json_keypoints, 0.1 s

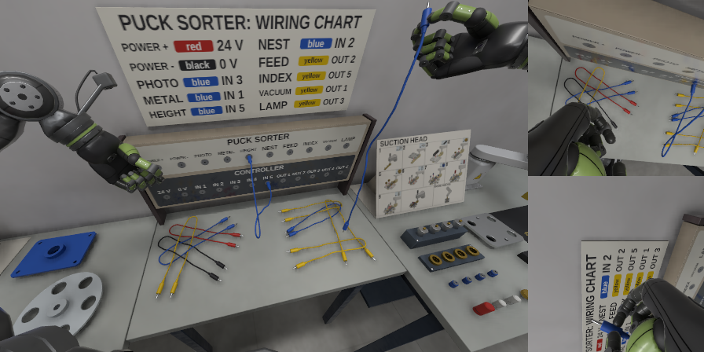R 568 -147 593, 4 94 35, 81 18 -56, 1, tips 18 34 107, 18 56 109, 7 45 62, -10 43 56, -22 42 51. L 351 299 331, -5 -87 -49, -37 -44 82, 13, tips 17 -27 107, 17 -67 108, 6 -43 74, -10 -40 66, -22 -39 60. Base. Head 13 40. Camera 106 20 597, 74 17 -64, 23 -97 0
{"right": {"points": [563.8, -259.6, 551.5, 559.6, -149.1, 599.1, 576.6, -145.3, 587.2], "thumb": [18.2, 34.4, 106.8], "index": [18.5, 55.7, 108.6], "middle": [6.6, 45.2, 62.3], "ring": [-10.2, 42.7, 56.2], "little": [-21.8, 41.6, 51.0]}, "left": {"points": [356.7, 404.1, 389.7, 345.1, 292.2, 344.8, 357.4, 306.7, 317.7], "thumb": [16.8, -27.1, 106.8], "index": [17.4, -67.0, 107.6], "middle": [6.1, -43.5, 74.1], "ring": [-9.8, -40.4, 66.1], "little": [-21.6, -39.1, 59.6]}, "base": [0.0, 0.0, 0.000], "head": [0.228, 0.698]}

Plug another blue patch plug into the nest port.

{"right": {"points": [563.8, -259.6, 551.6, 560.0, -148.9, 598.9, 576.2, -145.4, 587.6], "thumb": [18.2, 43.2, 102.1], "index": [20.2, 46.1, 102.9], "middle": [6.6, 44.4, 63.0], "ring": [-10.6, 42.2, 55.8], "little": [-21.2, 40.8, 51.4]}, "left": {"points": [356.6, 404.1, 389.8, 345.0, 292.2, 344.8, 357.4, 306.7, 317.8], "thumb": [16.8, -27.0, 106.8], "index": [16.7, -66.6, 107.7], "middle": [6.1, -43.5, 74.2], "ring": [-9.9, -40.5, 65.5], "little": [-21.4, -39.1, 59.7]}}
